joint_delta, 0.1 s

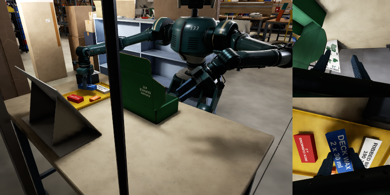R joints 65 47 -60 65 -110 93 -102, 555 -400 61, 1 0 -100, -91 -41 -1, 41. L joints 76 70 -74 100 -74 48 -23, 550 273 206, 52 -56 -64, 71 70 -4, 55. Torso joints 369. Base. Camera 1152 645 527, -66 -61 -43, -68 74 -1

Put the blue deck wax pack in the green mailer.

R532525507580524559485490 B500500500
